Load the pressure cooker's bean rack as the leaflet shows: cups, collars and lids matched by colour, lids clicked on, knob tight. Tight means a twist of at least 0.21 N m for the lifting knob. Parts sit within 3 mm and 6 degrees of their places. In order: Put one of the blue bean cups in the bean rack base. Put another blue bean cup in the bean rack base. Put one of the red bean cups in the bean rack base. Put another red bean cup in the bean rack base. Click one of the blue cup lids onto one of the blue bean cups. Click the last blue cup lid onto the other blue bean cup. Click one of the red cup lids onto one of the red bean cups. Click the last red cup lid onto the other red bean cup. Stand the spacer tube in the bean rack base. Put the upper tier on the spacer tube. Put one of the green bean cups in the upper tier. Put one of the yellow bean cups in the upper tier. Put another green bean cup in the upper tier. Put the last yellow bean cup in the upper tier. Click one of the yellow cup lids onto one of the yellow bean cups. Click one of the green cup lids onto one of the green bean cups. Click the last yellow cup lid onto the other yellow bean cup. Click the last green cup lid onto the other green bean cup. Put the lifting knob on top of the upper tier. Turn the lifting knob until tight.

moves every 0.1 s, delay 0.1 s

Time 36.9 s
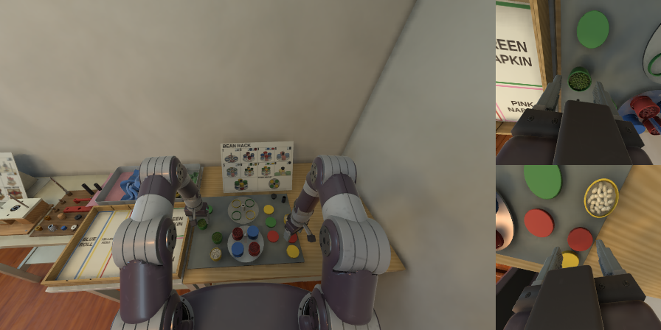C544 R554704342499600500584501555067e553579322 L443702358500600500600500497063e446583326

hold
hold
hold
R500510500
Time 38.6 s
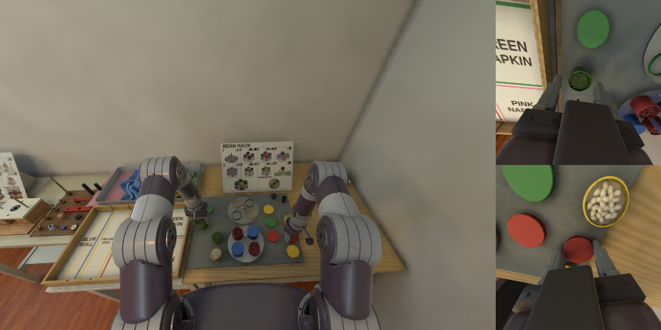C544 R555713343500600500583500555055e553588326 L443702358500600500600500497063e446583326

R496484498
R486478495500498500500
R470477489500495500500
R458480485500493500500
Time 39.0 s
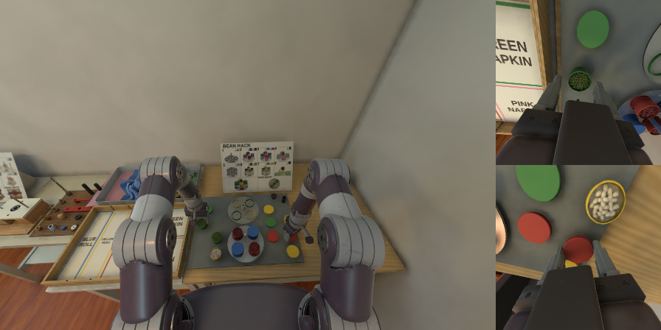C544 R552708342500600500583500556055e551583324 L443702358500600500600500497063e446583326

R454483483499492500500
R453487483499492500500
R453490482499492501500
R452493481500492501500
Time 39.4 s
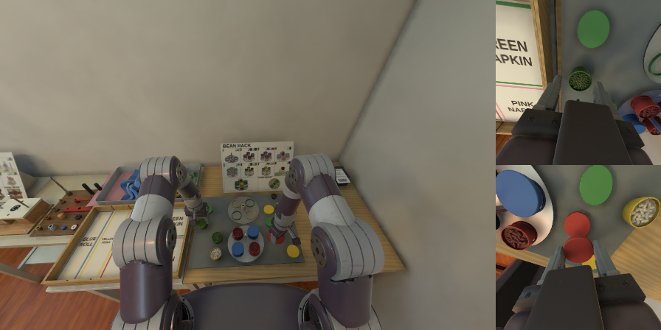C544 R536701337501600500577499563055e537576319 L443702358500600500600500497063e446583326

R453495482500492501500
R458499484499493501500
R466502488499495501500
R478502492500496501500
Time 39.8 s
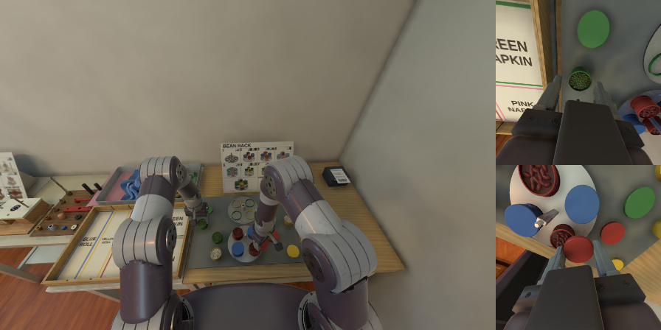C544 R515699329501600500569500573055e522574313 L443702358500600500600500497063e446583326

R491501496
hold
hold
hold
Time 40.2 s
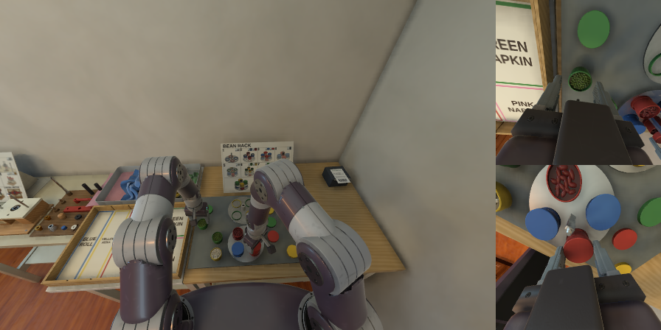C544 R509700327500600500566500575055e518575312 L443702358500600500600500497063e446583326

R499504499
R499508498
R500509498
R500508499
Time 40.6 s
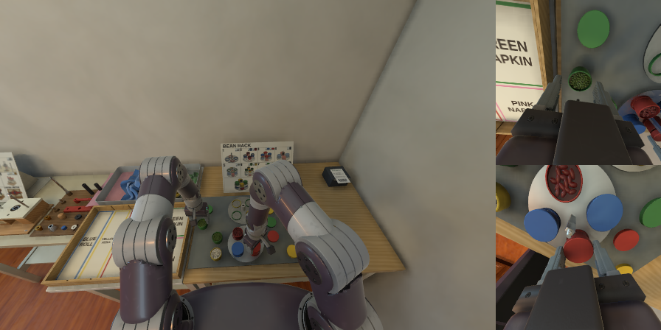C544 R509701327500600500566500575055e517576312 L443702358500600500600500497063e446583326

R501508499
R502509499
R502508499
R501507500
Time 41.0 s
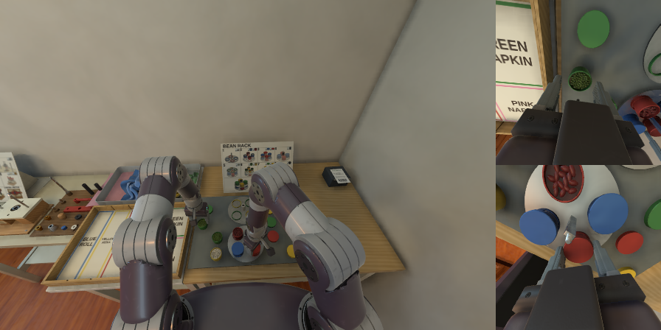C544 R509704327499600500566500575055e517579314 L443702359500600500600500497063e446583326

R501496500
R501485499
R501484499
hold
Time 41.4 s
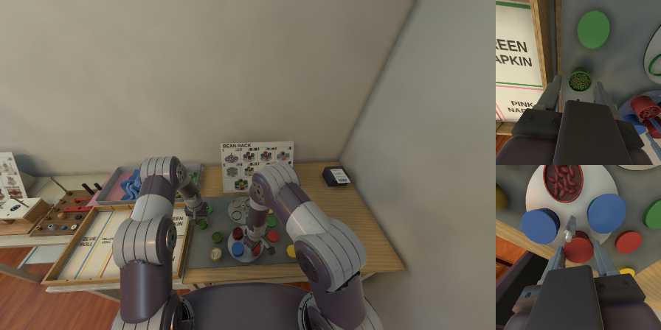C544 R509702327500600500566500575055e517577312 L443702358500600500600500497063e446583326

hold
hold
hold
R501503499
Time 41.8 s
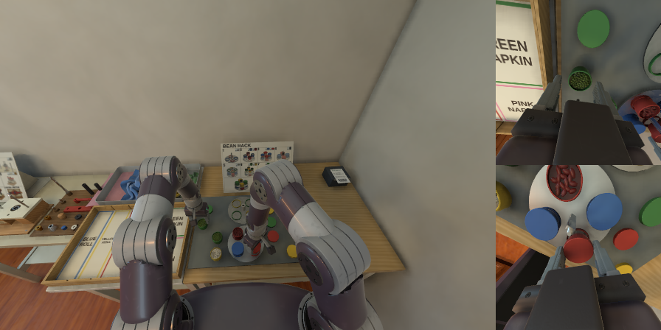C544 R509700327500600500566500575055e518575312 L443702358500600500600500497063e446583326

R501508498
R500509498
R500506499
R500503499
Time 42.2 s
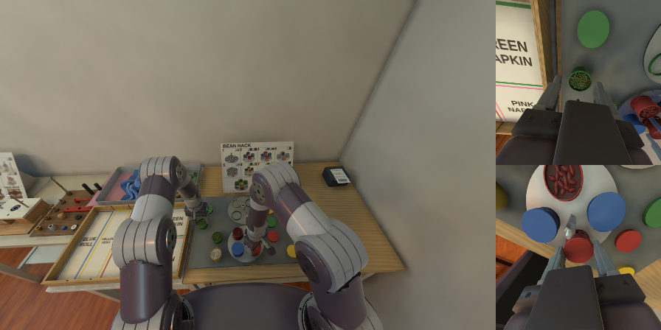C544 R509703327500600500566500575055e517578313 L443702358500600500600500497063e446583326

R500501499500500500514
R500500499500500500509
hold
hold
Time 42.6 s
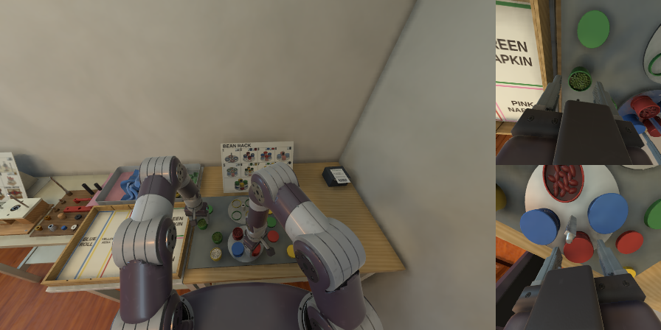C544 R509704327500600500566500575067e516579313 L443702358500600500600500497063e446583326

R501497499
R500487499
R502477501500500500503
R517481513500498500500
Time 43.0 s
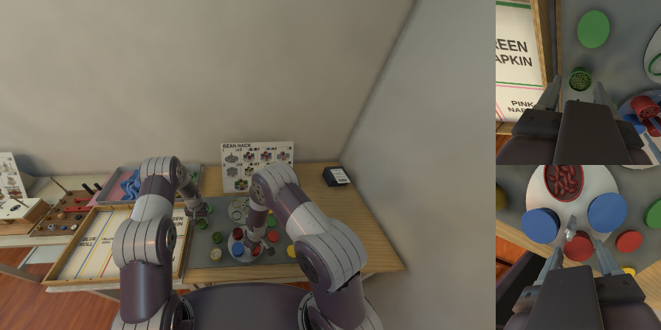C544 R509702327500600500566500575064e517577312 L443702358500600500600500497063e446583326

R535493526500496500500
R544504534500496500500
R545511534500496500500
R537513526500496499500
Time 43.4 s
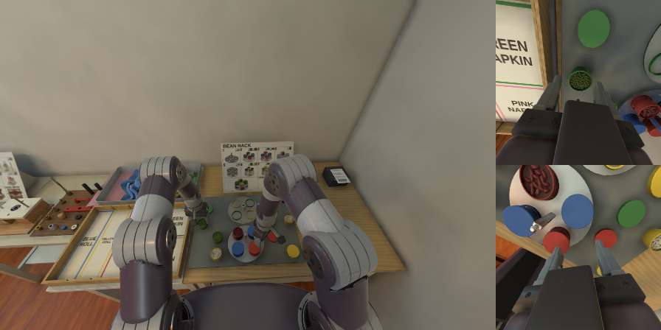C544 R520698337499600500563501578067e528574317 L443702359500600500600500497063e446583326

R526511517
R513507507501499499500
R505502501
R501500500
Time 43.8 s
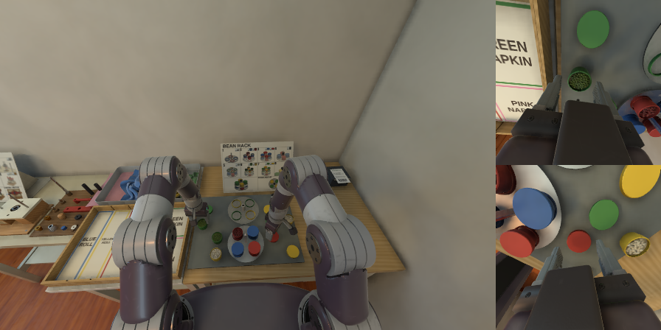C544 R531703344499600499560501580067e536579322 L443702358500600500600500497063e446583326

hold
R500501500
R501510498
R502520497
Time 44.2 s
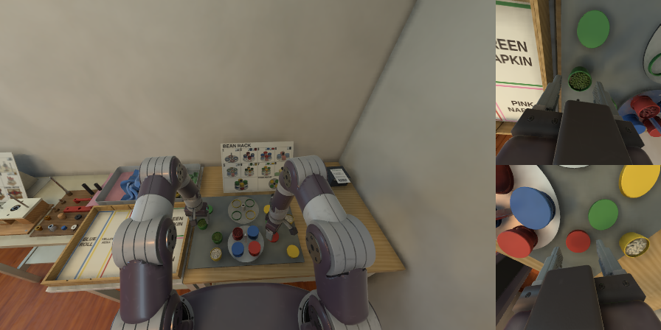C544 R531703345500600500560500580067e536580322 L443702358500600500600500497063e446583326

R502522498
R502518499
R501511498
R500505498501500500477
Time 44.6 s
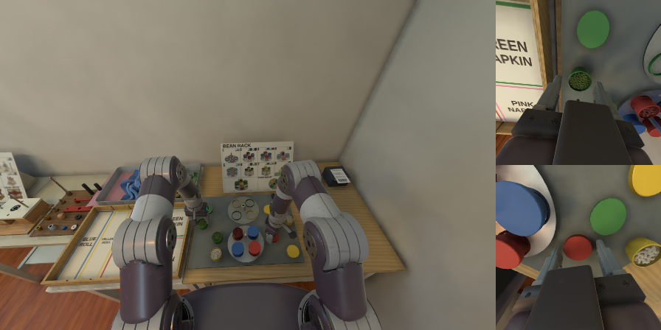C544 R532712344500600499560501580067e536587325 L443702358500600500600500497063e446583326

hold
hold
hold
R500497500
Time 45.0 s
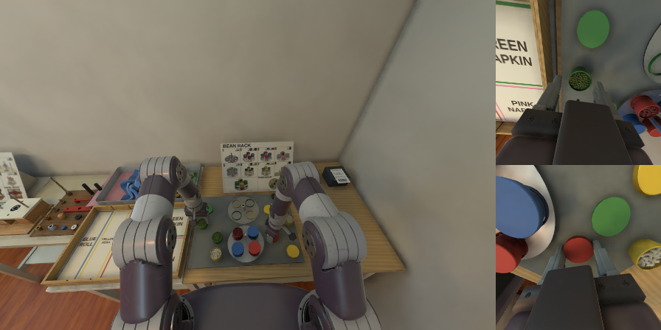C544 R532713344500600500560500580055e535588326 L443702358500600500600500497063e446583326

R499487500
R495474499
R482464500500501500500
R468461502499502500500
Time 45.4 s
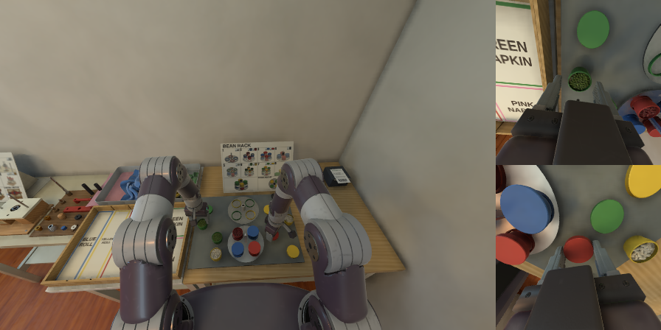C544 R530706344500600501560499580055e535583323 L443702358500600500600500497063e446583326

R456468508499503500500
R449478514
R445488519500502501500
R445497518500503501500
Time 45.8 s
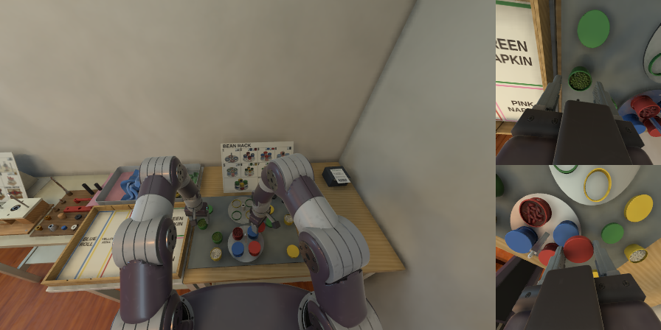C544 R512694349501600500563499578055e525575318 L443702358500600500600500497063e446583326

R447507509500503501500
R453514497500503501500
R470513482
R487508474501501501500
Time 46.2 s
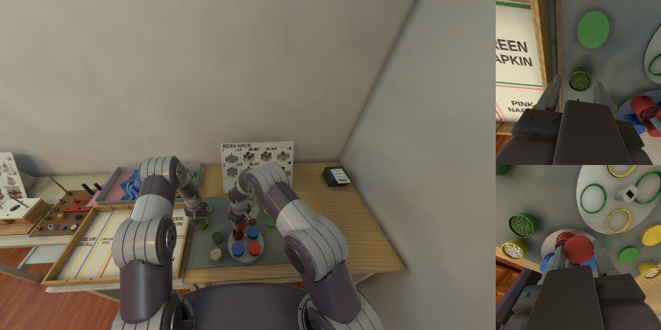C544 R491698351501600500566500575055e513582317 L443702358500600500600500497063e447583326

R497503480
hold
R501500498
hold
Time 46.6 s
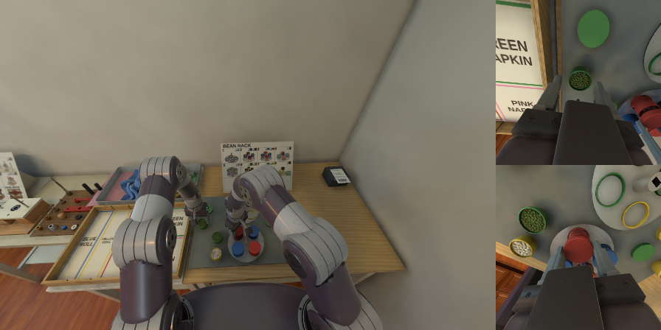C544 R489699345500600501566500575055e509582315 L443702358500600500600500497063e446583326

R501500499
R502503499
R502507500
R502509501
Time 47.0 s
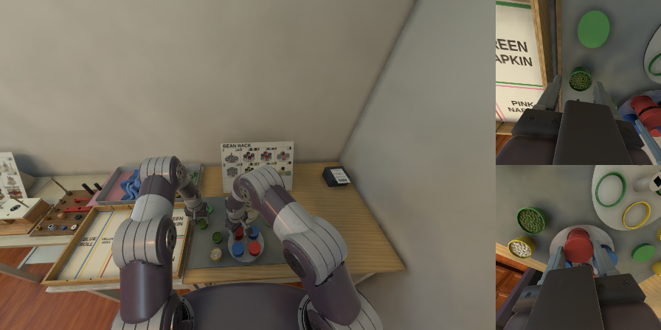C544 R489700345500600500566500575055e509582315 L443702358500600500600500497063e446583326

R501508501
R501510500
R500513500
R501513500
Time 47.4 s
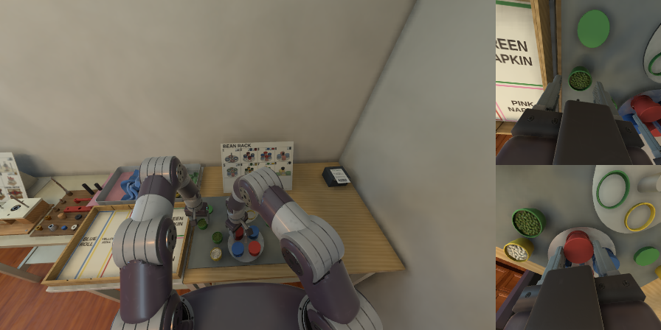C544 R489704346499600499566501575055e509585317 L443702359500600500600500497063e446583327

R501508500
R501495499
R501484498
R501483498
